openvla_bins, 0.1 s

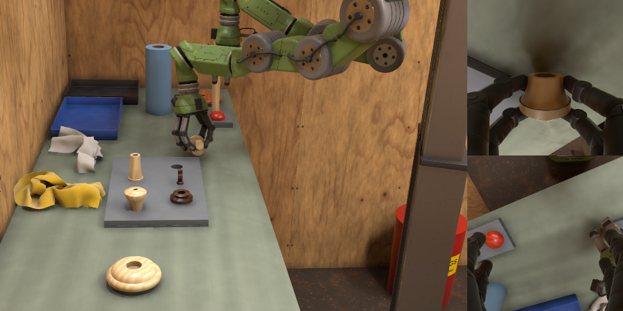R -19 -244 1961, -4 92 38, -24 36 -90, 126, tips 18 -74 147, 18 74 147, -18 74 147, -18 -74 147. L -109 -31 1881, 11 98 19, 79 -20 58, 35, tips 19 25 146, 18 -25 147, -18 -20 145, -18 21 145. Base. Camera 735, 4 -92 -38

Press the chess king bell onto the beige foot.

128 128 128 128 128 128 255 128 128 128 128 128 128 128 128 128 128 128 128 128 124 126 128 128 128 40 128 128 128 128 128 128 128 128 128 128 128 128 128 128 128
